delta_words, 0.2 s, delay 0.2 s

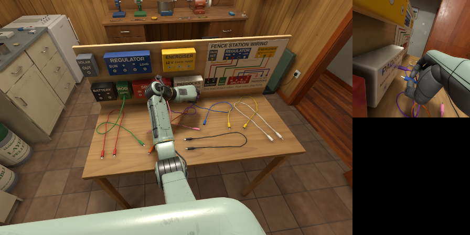R 81 580 663, 28 85 44, 94 -33 4, 0, tips 24 41 129, 25 67 131, 8 53 79, -13 51 70. Base. Head 83 48. Camera 682, 0 74 67, 100 0 0

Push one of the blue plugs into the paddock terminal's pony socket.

R left 3 away 15 cw 1 tipright 1t500503499i501497498m500500500r500500500 B500500500
